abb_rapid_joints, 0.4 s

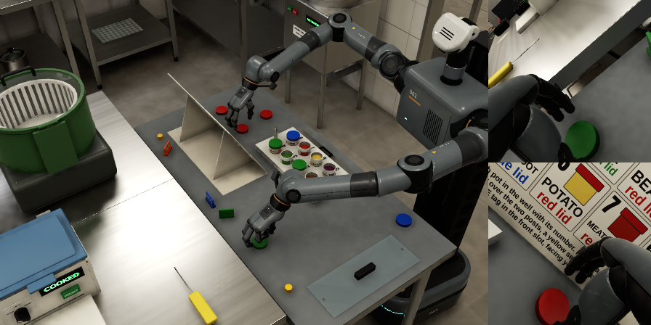R joints 43 97 -54 99 100 -39 -3, 586 -470 48, 0 0 -100, 96 26 0, 66, tips 16 6 124, 27 88 125, 6 88 125, -13 40 67. L joints 87 28 -85 39 -103 52 -139, 775 66 36, 0 0 -100, -100 -9 0, 64, tips 17 -7 124, 27 -87 124, 6 -87 124, -13 -41 67. Torso joints 582. Base. Camera 1240 1019 1349, -29 -67 -68, -90 43 -3
T_ROB_R: MoveAbsJ [42.9,97.3,-54.2,98.8,99.7,-38.9,-2.8], vmax, fine, tool0;
T_ROB_R: g_MoveTo 65.7;
T_ROB_R: Set_thumb [16.5,5.6,123.6];
T_ROB_R: Set_index [27.3,87.7,124.9];
T_ROB_R: Set_middle [5.6,88.0,124.7];
T_ROB_R: Set_ring [-13.1,40.3,66.6];
T_ROB_L: MoveAbsJ [87.3,28.4,-85.1,38.6,-103.1,52.4,-139.4], vmax, fine, tool0;
T_ROB_L: g_MoveTo 63.7;
T_ROB_L: Set_thumb [17.0,-6.8,123.5];
T_ROB_L: Set_index [27.2,-86.9,124.4];
T_ROB_L: Set_middle [5.6,-87.0,124.3];
T_ROB_L: Set_ring [-13.1,-40.6,66.8];
Set_torso [581.7];
Set_base [0.0,0.0,0.0];

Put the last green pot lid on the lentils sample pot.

T_ROB_R: g_MoveTo 66.0;
T_ROB_R: Set_thumb [16.6,5.3,123.6];
T_ROB_R: Set_index [27.7,87.8,124.9];
T_ROB_R: Set_middle [5.6,88.2,124.8];
T_ROB_R: Set_ring [-13.3,40.8,66.4];
T_ROB_L: MoveAbsJ [86.3,27.6,-85.5,37.6,-103.6,51.1,-139.1], vmax, fine, tool0;
T_ROB_L: g_MoveTo 64.6;
T_ROB_L: Set_thumb [17.1,-6.0,123.5];
T_ROB_L: Set_index [26.9,-87.1,124.4];
T_ROB_L: Set_middle [5.6,-87.5,124.3];
T_ROB_L: Set_ring [-13.3,-40.5,66.2];
Set_base [-0.1,0.0,0.0];
